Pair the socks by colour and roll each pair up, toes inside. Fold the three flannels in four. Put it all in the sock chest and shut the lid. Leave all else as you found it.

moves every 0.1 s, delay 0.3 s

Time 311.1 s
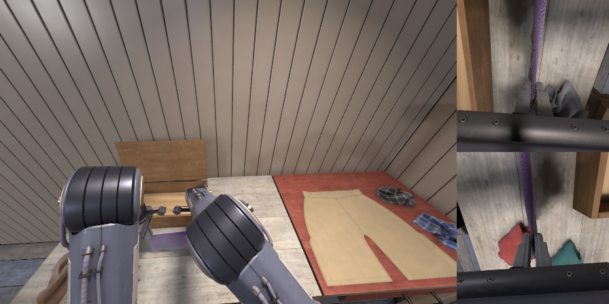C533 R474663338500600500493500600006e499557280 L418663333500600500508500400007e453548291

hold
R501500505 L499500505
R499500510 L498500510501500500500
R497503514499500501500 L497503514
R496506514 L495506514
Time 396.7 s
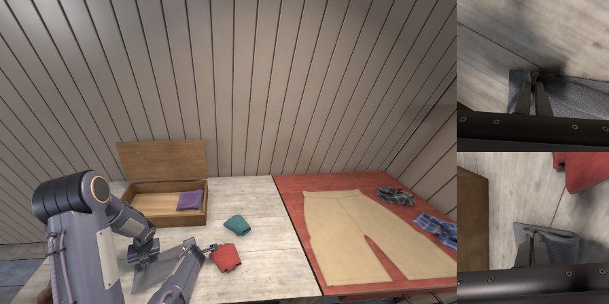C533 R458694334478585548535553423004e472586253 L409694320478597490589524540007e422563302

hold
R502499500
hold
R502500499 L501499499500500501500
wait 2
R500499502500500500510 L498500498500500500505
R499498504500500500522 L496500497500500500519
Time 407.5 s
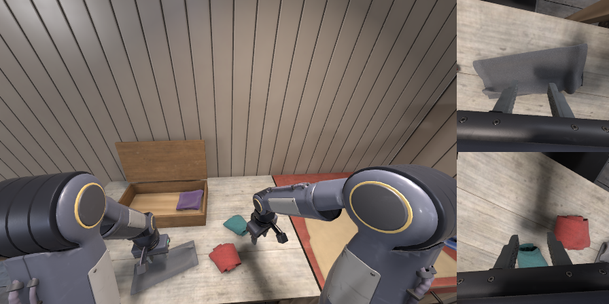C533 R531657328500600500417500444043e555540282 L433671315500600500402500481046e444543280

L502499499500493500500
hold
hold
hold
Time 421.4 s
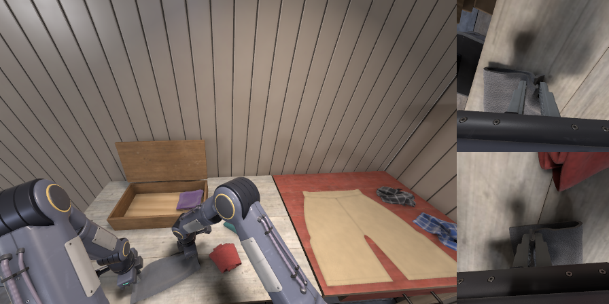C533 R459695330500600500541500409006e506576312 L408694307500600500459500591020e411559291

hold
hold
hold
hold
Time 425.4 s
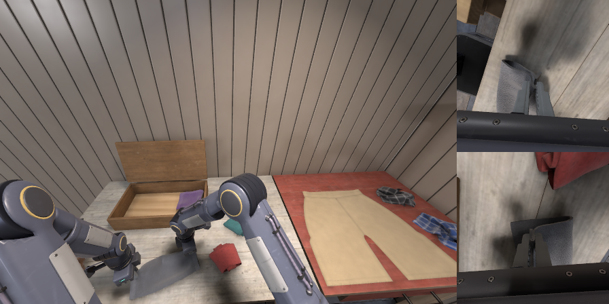C533 R459687330500600499541500409006e509572311 L409685307500600500460500592009e415552283

R501507501 L500513501
R501506501 L500512501
R501506500 L500511501
R501505500 L499510501500499500500
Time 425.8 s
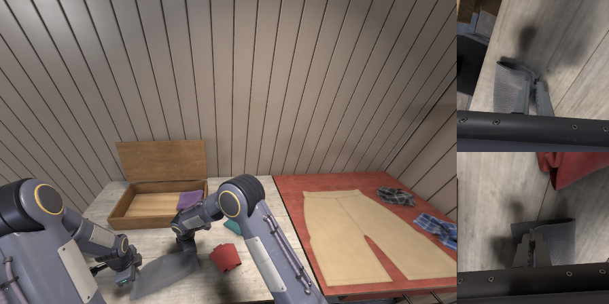C533 R459690331500600500541500409006e508573311 L408689308500600500460500592009e414554287

R501504500 L499508500
R501503500 L501505499
hold
hold
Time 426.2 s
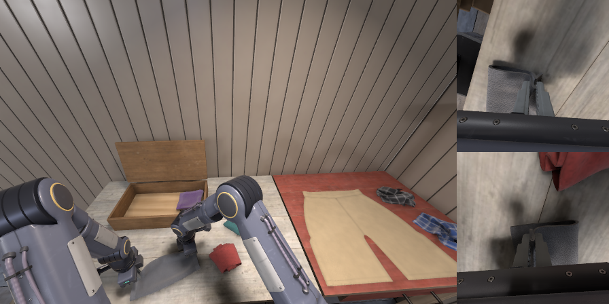C533 R459692331500600500541500409006e507575312 L408694309500600500459500591009e413559292

hold
hold
hold
R500498499
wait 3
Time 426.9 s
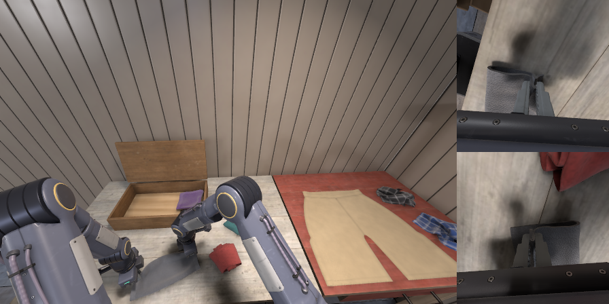C533 R459693331500600500541500409006e507575312 L408695308500600500459500591009e412560293

L500499500500500500514
L500499500500500500519
L500499502
L499499504500501500524
L497499507
L496498508500500500509
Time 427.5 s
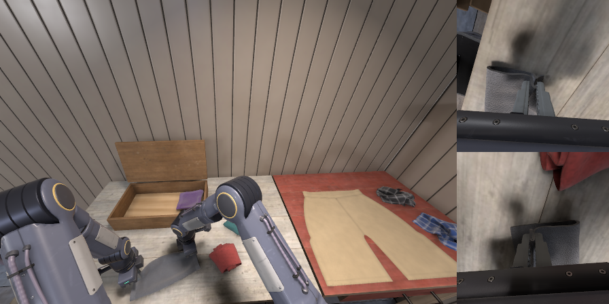C533 R458693331500600500541500409006e507575312 L408695309500600500459500591016e412560293

L498498507
L499497504
L500494501
L501490500
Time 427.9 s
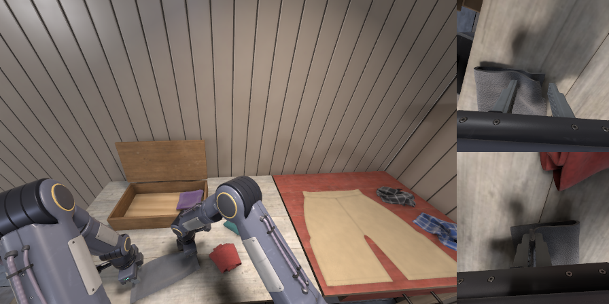C533 R458693331500600500541500409006e507575312 L406695311500600500460500591050e411560293

L501487499
L501487499
L501489499
L501492499
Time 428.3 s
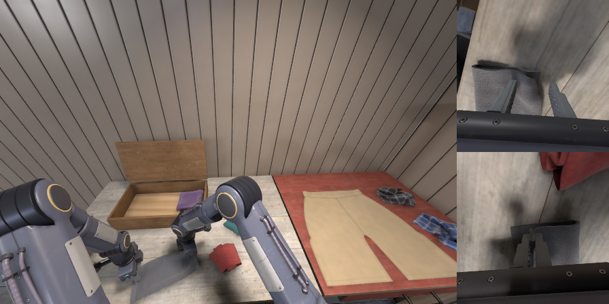C533 R458693331500600500541500409006e507575312 L406693313500600500459500591050e412559291

hold
L501498500
hold
L501499499
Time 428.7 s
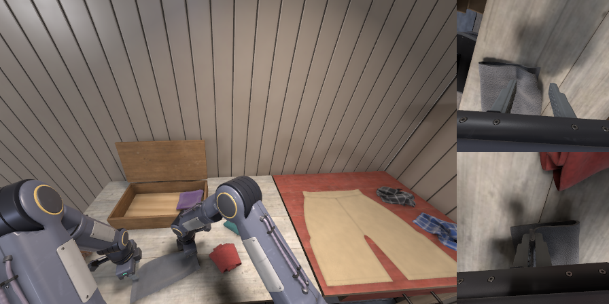C533 R458693331500600500541500409006e507575312 L406688313500600500459500591050e412556287

R501499499501501500500
R502499498504501502500
R502499497507500503500
R503499496508500504500
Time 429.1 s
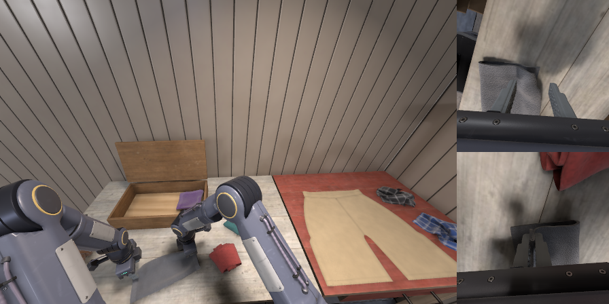C533 R458693331500600500541500409006e507575312 L406688313500600500460500591050e412556287

R503499496508500504500
R503498498505500502500
R501499499
hold
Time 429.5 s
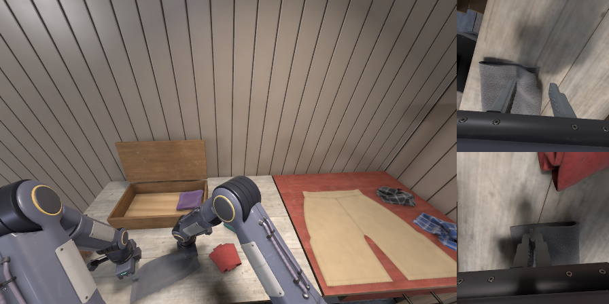C533 R459693330496600508540509409006e505572308 L406688313500600500459500591050e412556287

hold
hold
R501499499501500500516
hold
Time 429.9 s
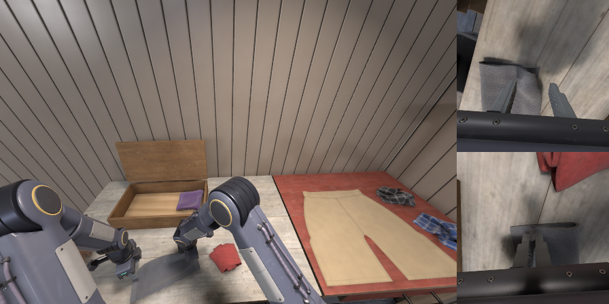C533 R459692330495599513540514409006e504570305 L406688313500600500459500591050e412556287

hold
hold
hold
hold
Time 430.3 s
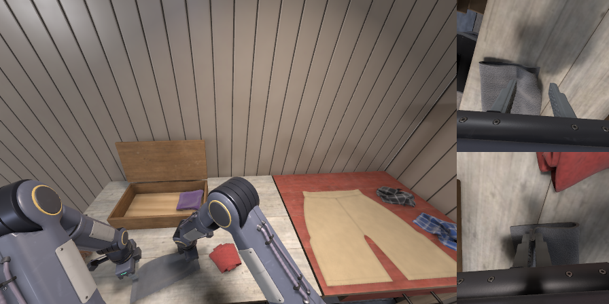C533 R459692330495599513540514409008e504570304 L406688313500600500459500591050e412556287

R501499499500500500507
R500499502499500500500
R498499505498500500514
R497499508496500499500
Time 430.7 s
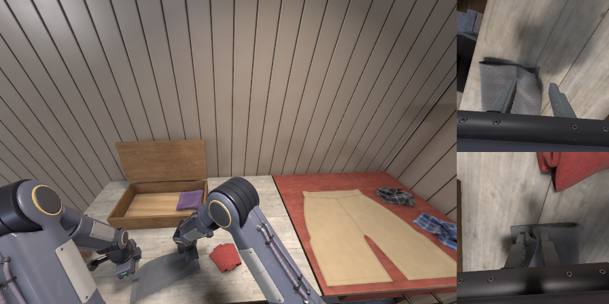C533 R459692330495599513540514409028e503570304 L406688313500600500459500591050e412556287

R497498509495500498505 L501498499
R498494507495500498500 L502497499500499500500
R500488503496500499500 L502496498500497500500
R502479500496501499500 L503493498501496500500
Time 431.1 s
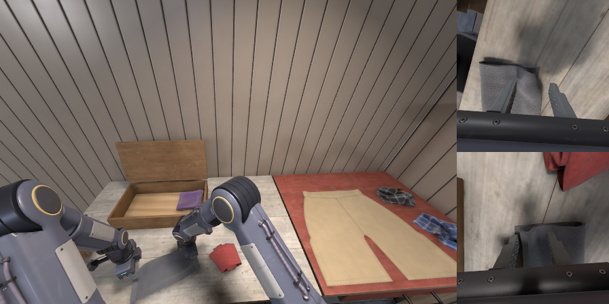C533 R458692333496600509540510409048e505572307 L406688313500600500459500591050e412556287

R504472500496502498500 L504490498501495500500
R505472500497504499500 L505490498500492500500
R507476499498507499500 L505491498500489500500
R513478498499510499500e510483490 L507491499500486500500
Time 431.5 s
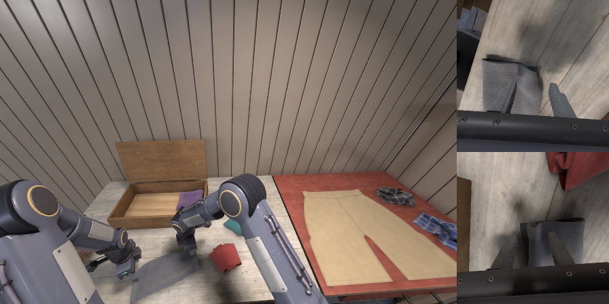C533 R458686334498600502539503408048e509572311 L407686312500600500456500590050e413554286

R519479497500511500500 L509490498500484500500
R526479497500512500500 L511490498500482500500
R530480497500512500500 L512491499500483500500
R534480497500512500500 L514491500500483500500
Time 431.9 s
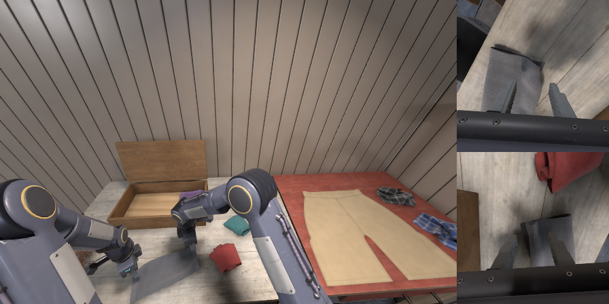C533 R462676334500600500528500404048e514566308 L409682312500600500441500580050e416551283

R537481496500512500500 L515491500500483500500
R538483496500512500500 L515492499500483500500
R538486496500511500497 L514493499500483500500
R537488496500511500497 L514494499500483500500
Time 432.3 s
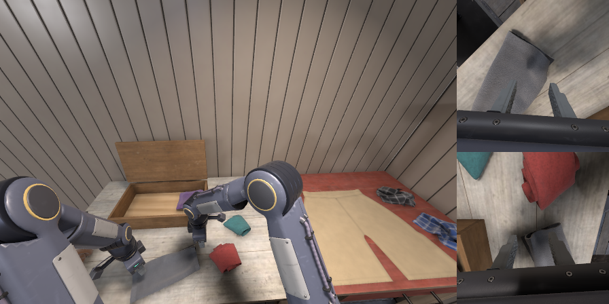C533 R475667333500600500511500401048e523557304 L414679312500600500422500563050e421548282

R534490497500512500497 L514495500500483500500
R532491497500514500500 L513497500500482500500e517497504
R531493497499515499500 L512498499500483500497e516498504
R530494496499515500500 L512498499500483500500
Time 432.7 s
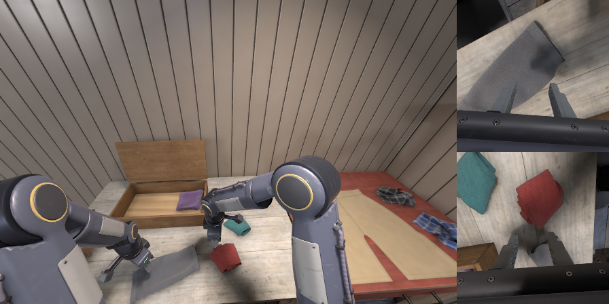C533 R490662332499600501494501400045e535549299 L419676312500600500409500541050e426546281

R530494496500515500500 L512497500500483500500
R530494496500515500500 L513497500500483500500
R530495497500516499500 L513498499500482500500
R530495497500516500500 L512499499500483500500
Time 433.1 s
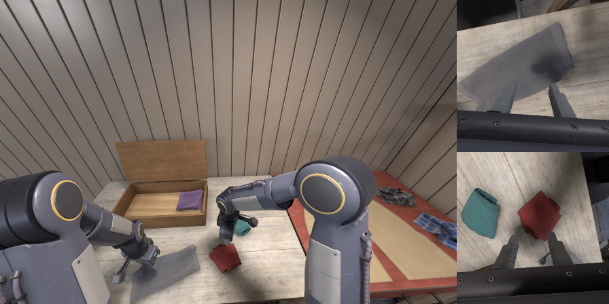C533 R502659331499600500473500404045e543546294 L424675312500600500401500517050e433545282

R530495497500515500500 L512499500500483500500
R530496496500515500500 L512499500500483500500
R529498496500515499500 L512499499500483500500
R526498497500514500500 L511499499500485500500
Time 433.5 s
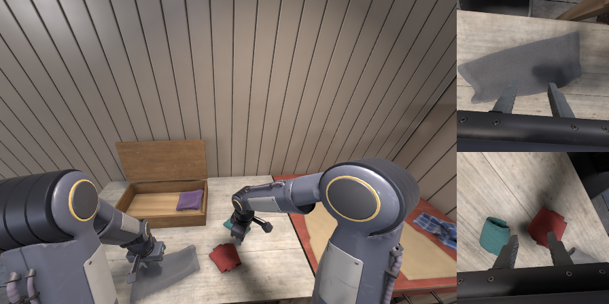C533 R515657330499600500452500412045e550543288 L429675312500600500400500491047e438544282

R522498497500512500500 L509499500500487500500
R517499497500509500500 L506499500500490500500
R512500498500506499500 L505499500500493500500
R506499499500503499500
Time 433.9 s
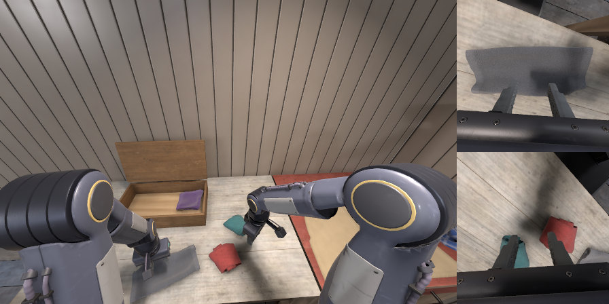C533 R527656329499600500434500425045e557541284 L434675313500600500405500468047e444544283

R502499499500501500500
hold
hold
hold
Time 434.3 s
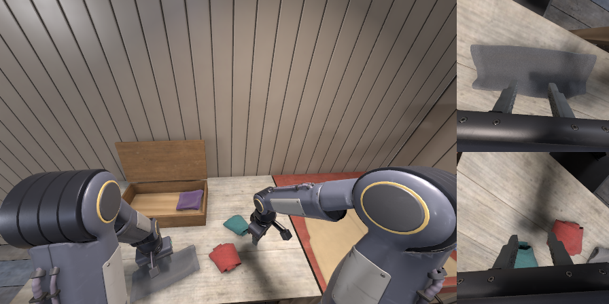C533 R531656328500600500429500430045e559541282 L435674313500600500408499460047e447544283

hold
hold
R499500499 L499500499
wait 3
R495499500500497500500 L498499499501502500500
R488499500500494500500 L496499499501506500500
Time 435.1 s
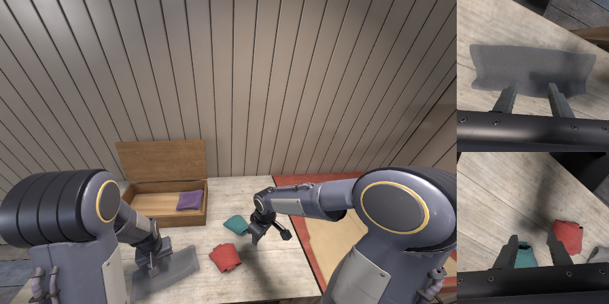C533 R531656328500600500429500430045e559541282 L435675313500600500408500460047e446544284

R479500501500490500500 L492499500500511499500
R473502502500488500500 L489500501500515500500
R470503502500486500500 L488500501500517500500
R470503502500485500500 L489500500500518500500
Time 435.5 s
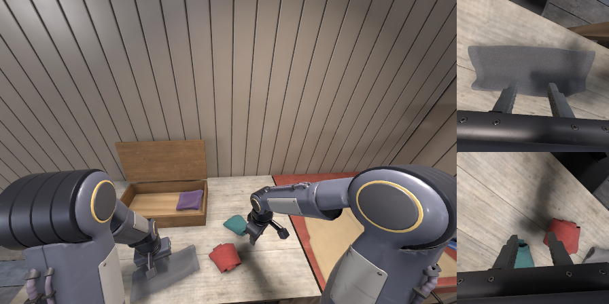C533 R527656329500600500433500426045e558541283 L434674313500600500406500466047e445544283

R471503502500485500500 L489500500500517500500
R471504502500486500500 L489500500500517500500
R472504502501486500500 L490500500500516500500
R472505501501486500500 L490500500500516500500
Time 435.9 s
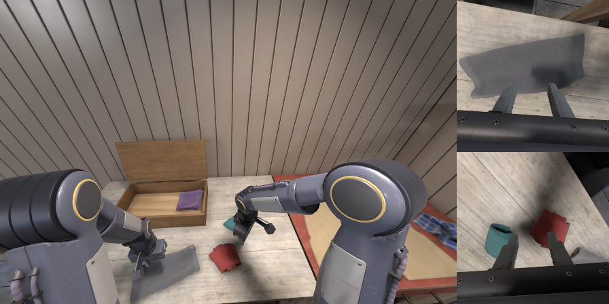C533 R515657330500600500450500414045e552542288 L429675313500600500400500490047e439544283

R472505501500485500500e480507511 L490500500501517500500
R472506502500486500500 L490500500501517500500
R472506502500486500500 L490500499500517501500
R472507501500486501500 L490500499500517501500
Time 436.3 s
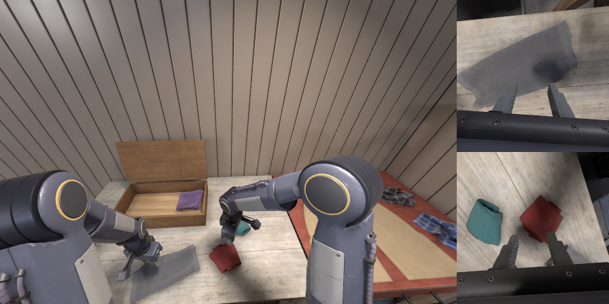C533 R502660331500600500469500405045e544545293 L424675314501600500401501515047e434545282

R472508501500487501500 L490501499500516500500
R470510502500488500500 L489502498500516500500
R466513502500488500500 L488504498500517500500
R465515501500488500500 L489505499500517500500
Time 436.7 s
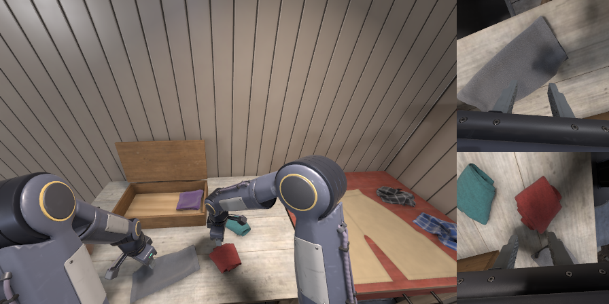C533 R490663332500600500489500401045e536549298 L420675314500600500408500539047e429546281

R466516501501489501500 L489506499500517500500
R468517502501489501500 L489506499500517500500
R469519502500488500500 L489507498500517501500
R471519501500488500500 L491508498501516501500
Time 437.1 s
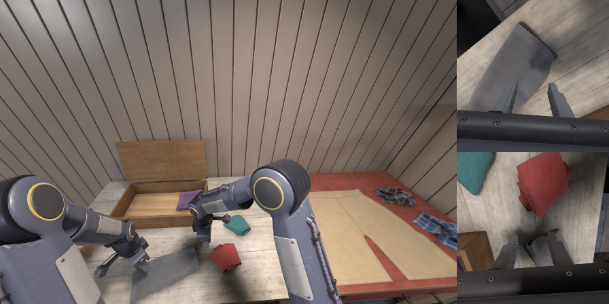C533 R476669333501600499507499400045e526555303 L415677314501600500420500560047e424547281

R475519501500488501500 L493509499501517500500
R480519501500488501500 L494509499500517500500
R486518501500489501500 L495509499500517500500
R491518500501489500500 L497510499500516500500
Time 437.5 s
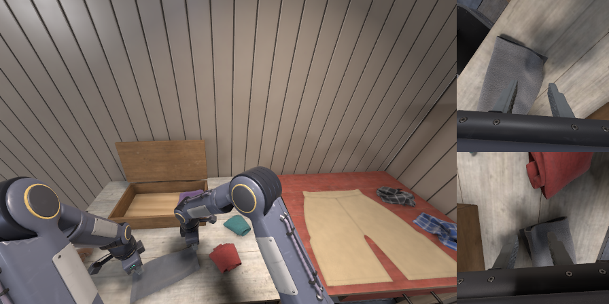C533 R463677334501600500524500403045e516564308 L411681313500600501438500578047e419550283

R496515499501493500500 L499511498500510500500
R499513499 L501511499
R501509500 L502508499
R501506499 L501506499
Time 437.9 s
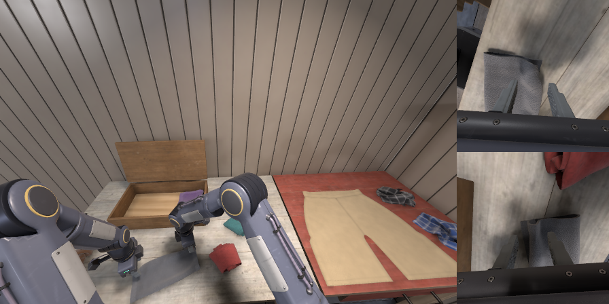C533 R457685334501600500540500408045e510572311 L408686313501600500458500591047e414553285

R501502499 L500503499
hold
hold
hold
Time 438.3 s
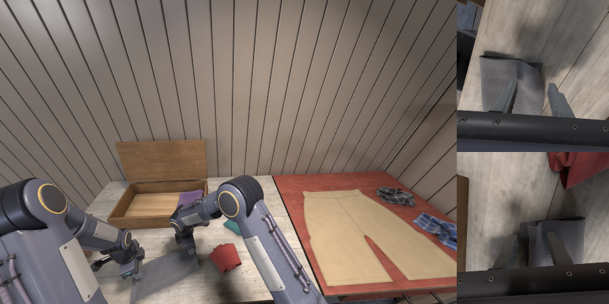C533 R457689334501600500540500408045e508575312 L409689313501600500459500591047e413556288

hold
hold
R502499499 L502499499
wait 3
R501502499 L501501499
R501504499500499501497 L501503499
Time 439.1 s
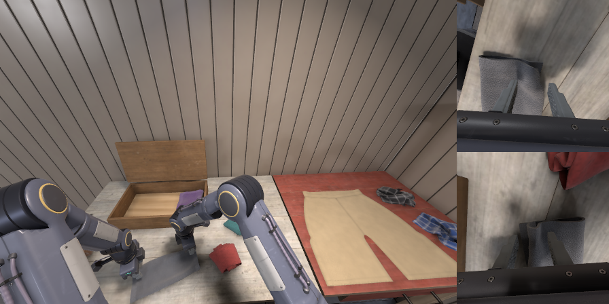C533 R457689334501600500540500408045e508574312 L409689313501600500459500591047e413556289

R501507498 L500506500500501501500
R501510497 L500508500
R502510498 L500509500
R502508498 L500508499
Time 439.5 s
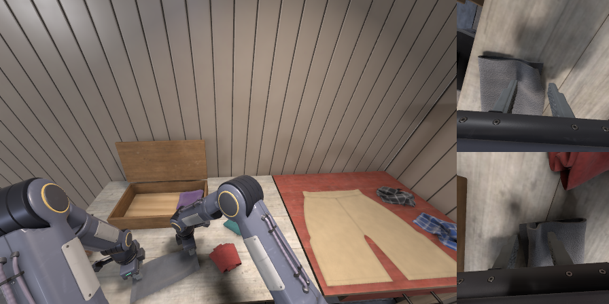C533 R457690334500600500541500409045e508575312 L409690313501600500459500591047e413557289

R501506498 L500505499
R501504499 L501503499
L501501499
R501500499
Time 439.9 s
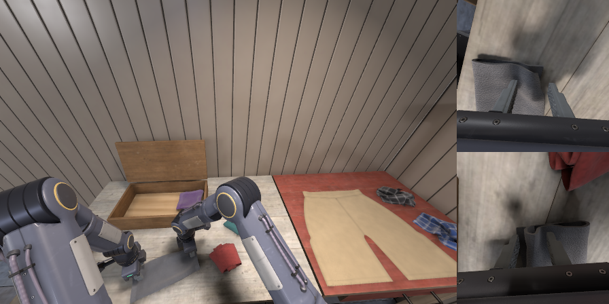C533 R458694333500600500541500409042e507577313 L408694313500600500460500591047e413559293

hold
hold
hold
R501499500500500500494 L501499500500500500489
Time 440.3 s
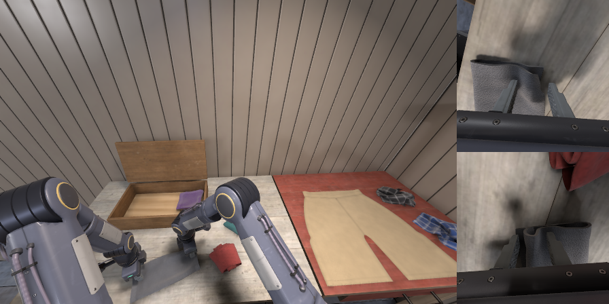C533 R457695333500600500541500409042e506578313 L408695313500600500460500591047e413560294

R500499500500500500484 L500499501500500500479
R500499500 L500499501
R500499500500500500473 L500499501500500500468
R501499501 L500499501
L500499501
hold
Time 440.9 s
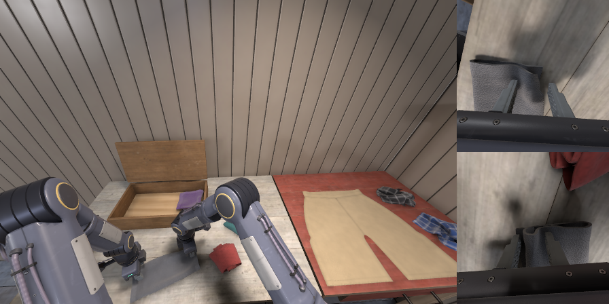C533 R457695333500600500541500409030e506578313 L408695314500600500460500591043e412560294

hold
R500499499500500500492 L501500500500500501492
R500499500500500500492 L501500500500500501492
L501499500500500500495
